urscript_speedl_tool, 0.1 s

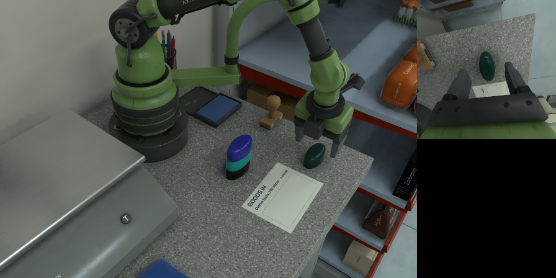R 232 524 591, 13 98 16, 78 0 -62, 68. Camera 578, 0 66 75, 100 0 0

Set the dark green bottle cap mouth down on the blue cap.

speedl(in_tool([-0.014, 0.000, 0.070, 0.00, 0.00, 0.00]), a=5)
rq_move(112)
